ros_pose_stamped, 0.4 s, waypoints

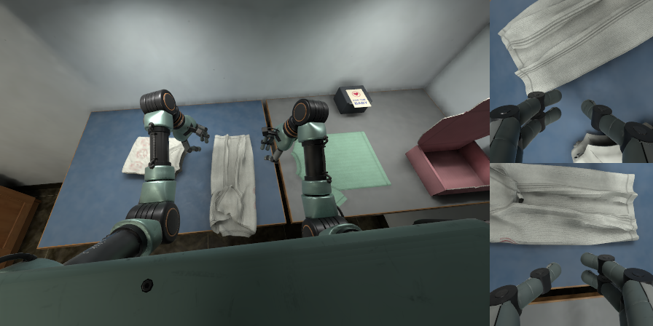R 488 -128 882, 11 39 -92, 99 -2 11, 22, tips 0 -21 145, 12 19 146, -12 19 147. L 561 115 868, 7 -31 -95, -79 56 -24, 22, tips 0 20 146, 12 -19 147, -12 -19 147. Base. Camera 118 -7 1476, 49 -5 -87, -11 -99 0
right_pose: {position: {x: 0.4881, y: -0.1277, z: 0.8823}, orientation: {x: -0.692, y: -0.692, z: -0.178, w: 0.101}}
right_gripper: {position: 0.0223}
right_thumb: {thumb_x: 0.0000, thumb_y: -0.0205, thumb_z: 0.1453}
right_index: {index_x: 0.0115, index_y: 0.0189, index_z: 0.1464}
right_middle: {middle_x: -0.0115, middle_y: 0.0190, middle_z: 0.1469}
left_pose: {position: {x: 0.5612, y: 0.1151, z: 0.8682}, orientation: {x: 0.442, y: -0.883, z: 0.154, w: 0.038}}
left_gripper: {position: 0.0223}
left_thumb: {thumb_x: 0.0000, thumb_y: 0.0202, thumb_z: 0.1456}
left_index: {index_x: 0.0115, index_y: -0.0193, index_z: 0.1467}
left_middle: {middle_x: -0.0115, middle_y: -0.0191, middle_z: 0.1467}
base: {forward: 0.0000, left: 0.0000, turn_left: 0.000}

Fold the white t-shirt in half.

right_pose: {position: {x: 0.6152, y: -0.0810, z: 0.8379}, orientation: {x: -0.544, y: -0.828, z: -0.115, w: 0.067}}
right_gripper: {position: 0.0222}
right_thumb: {thumb_x: 0.0000, thumb_y: -0.0199, thumb_z: 0.1454}
right_index: {index_x: 0.0115, index_y: 0.0183, index_z: 0.1465}
right_middle: {middle_x: -0.0115, middle_y: 0.0191, middle_z: 0.1468}
left_pose: {position: {x: 0.6243, y: 0.0599, z: 0.8341}, orientation: {x: 0.508, y: -0.852, z: 0.111, w: 0.061}}
left_thumb: {thumb_x: 0.0000, thumb_y: 0.0195, thumb_z: 0.1457}
left_index: {index_x: 0.0115, index_y: -0.0194, index_z: 0.1467}
left_middle: {middle_x: -0.0115, middle_y: -0.0192, middle_z: 0.1466}
base: {forward: 0.0000, left: 0.0003, turn_left: 0.000}
